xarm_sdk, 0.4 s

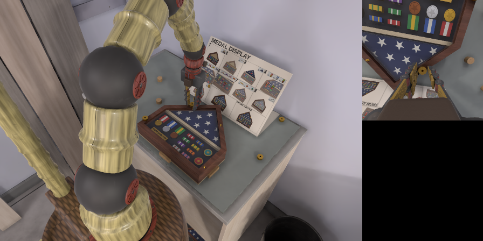R 600 221 106, 0 0 -100, -15 99 0, 31. Base. Camera -62 -291 909, 51 44 -74, 65 -76 0
arm.set_servo_cartesian([599.9, 221.4, 105.6, -180.0, 0.2, -171.5])
arm.set_gripper_position(198)
base.move(0.0, 0.0, 0.0)

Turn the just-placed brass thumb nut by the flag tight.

arm.set_servo_cartesian([600.2, 221.8, 104.8, -179.9, 0.1, -171.4])
arm.set_gripper_position(121)
